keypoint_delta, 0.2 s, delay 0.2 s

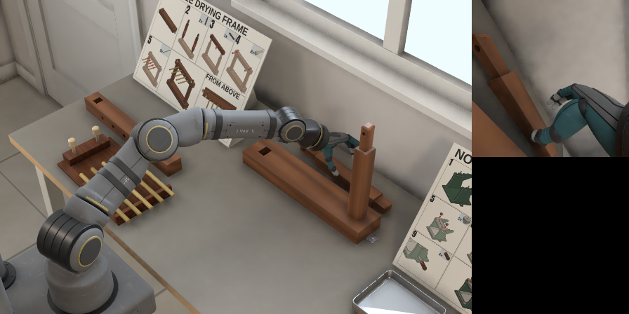R 242 1221 1332, 36 91 -19, 77 -18 61, 53, tips 13 6 104, 17 72 106, 3 72 105. Base. Camera 1280, -1 67 75, 100 2 0

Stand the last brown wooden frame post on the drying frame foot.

R505524499503500503496502497t500500500i500500500m500500500 B500500500
